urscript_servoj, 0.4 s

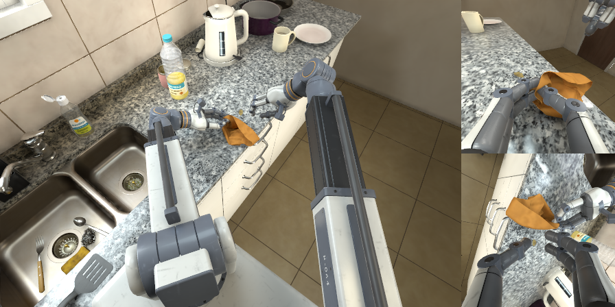R joints -34 95 204 32 -81 -87, 543 316 1036, -10 56 -82, -46 70 54, 20, tips 0 -19 146, 12 18 146, -12 18 147. L joints 55 74 56 69 -79 -13, 509 436 956, 80 -45 -39, -49 -87 0, 0, tips 0 6 147, 12 -4 148, -12 -5 147. Torso joints 675. Camera 19 44 1634, 46 34 -82, 60 -80 0
servoj([-0.5911, 1.6553, 0.204, 0.5597, -1.4063, -1.5137]) # right
rq_move(214) # right
set_thumb([0.000, -0.019, 0.146]) # right
set_index([0.012, 0.018, 0.146]) # right
set_middle([-0.012, 0.018, 0.147]) # right
servoj([0.9605, 1.2895, 0.056, 1.2067, -1.3717, -0.2223]) # left
rq_move(255) # left
set_thumb([0.000, 0.006, 0.147]) # left
set_index([0.012, -0.004, 0.148]) # left
set_middle([-0.012, -0.005, 0.147]) # left
set_torso([0.675])

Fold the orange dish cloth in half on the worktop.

servoj([-0.5706, 1.6608, 0.194, 0.5800, -1.4001, -1.4452]) # right
rq_move(198) # right
set_thumb([0.000, -0.023, 0.146]) # right
set_index([0.012, 0.022, 0.146]) # right
set_middle([-0.012, 0.022, 0.147]) # right
servoj([0.9455, 1.3423, 0.047, 1.1318, -1.3397, -0.1161]) # left
set_thumb([0.000, 0.000, 0.144]) # left
set_index([0.012, 0.002, 0.145]) # left
set_middle([-0.012, 0.000, 0.145]) # left
